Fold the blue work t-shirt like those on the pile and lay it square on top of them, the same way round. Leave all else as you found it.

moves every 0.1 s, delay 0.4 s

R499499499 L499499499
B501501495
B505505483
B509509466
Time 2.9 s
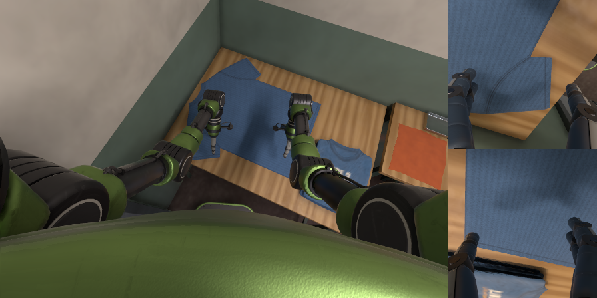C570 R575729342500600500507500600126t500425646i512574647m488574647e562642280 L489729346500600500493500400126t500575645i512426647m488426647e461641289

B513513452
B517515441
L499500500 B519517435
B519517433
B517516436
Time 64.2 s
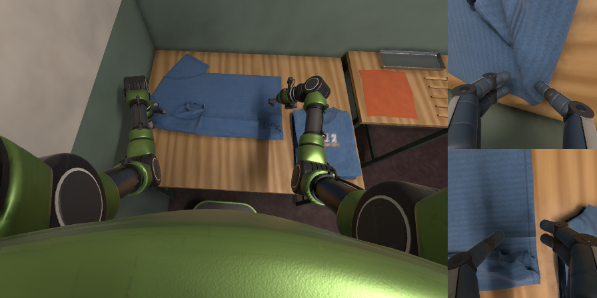C570 R567705378502595530600500494053t500464645i512534646m488534647e564644276 L419713366502595531490531406036t500527645i512474646m488474646e438645281

L500504498495501501500
L500507499493501501500
L500509499491501500500
L500510499490501500500
L500510498489501501500
L500510498489501501500
L501510499489501501500
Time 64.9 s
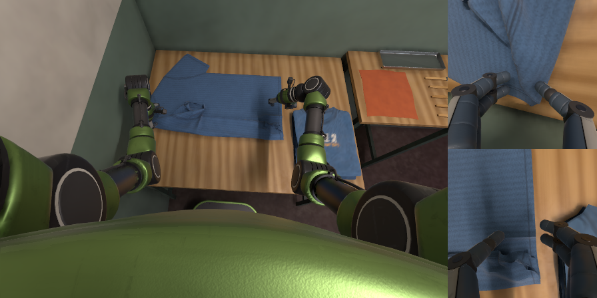C570 R567705378502595530600500494053t500464645i512534646m488534647e564644276 L419715366501597525488525404036t500527645i512474646m488474646e438643286

L501509499490501501500
L501507499492501501500
L500504498495501500500
hold
hold
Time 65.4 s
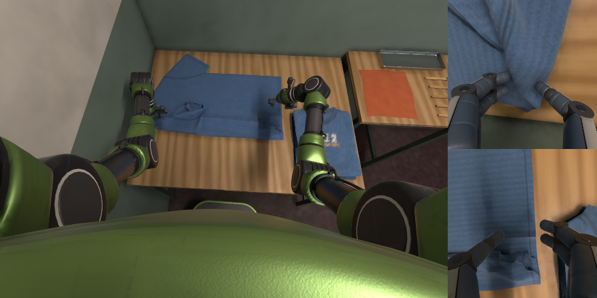C570 R567705378502595530600500494053t500464645i512534646m488534647e564644276 L419720365501600508487508401036t500527645i512474646m488474646e436637298

hold
hold
Lt500498501i500503500m500503500
Lt500496500i500505500m500505500
hold
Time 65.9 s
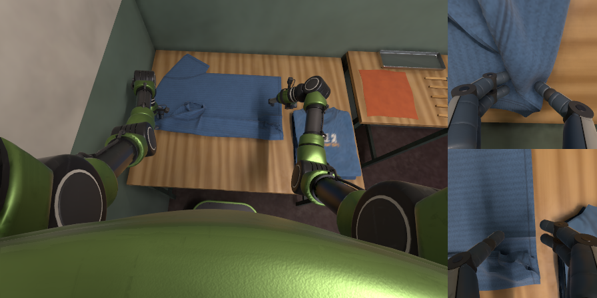C570 R567705378502595530600500494053t500464645i512534646m488534647e564644276 L419721365500600502486502401035t500526645i512474646m488474646e436634302

Lt500495500i500505500m500505500
Li500505500m500505500
Lt500496500i500505500m500505500
Lt500496500i500505500m500505500
Lt500496500i500505500m500505500
Lt500496500i500505500m500505500
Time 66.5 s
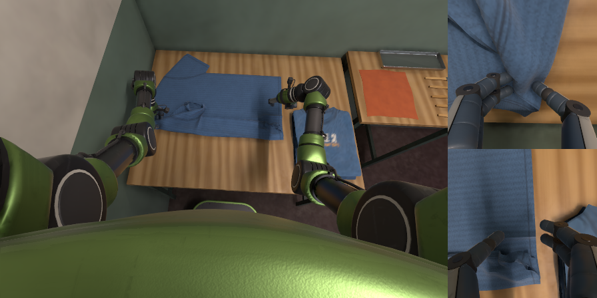C570 R567705378502595530600500494053t500464645i512534646m488534647e564644276 L419721365500600501486501401024t500521645i512480647m488480646e436634302

Lt500496500i500505500m500505500
Lt500496500i500505500m500505500
Lt500496500i500505500m500505500
Lt500496500i500505500m500505500
Lt500496500i500506500m500505500
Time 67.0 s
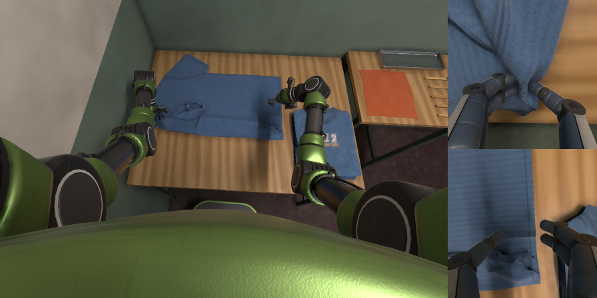C570 R567705378502595530600500494053t500464645i512534646m488534647e564644276 L419721365500600501486501401012t500516645i512487647m488487647e436634302

Lt500495500i500506500m500506500
Lt500495500i500507499m500506499
Lt500500499i500507499m500507499
Lt500490496i500510496m500509496
Lt500480490i500517491m500516492
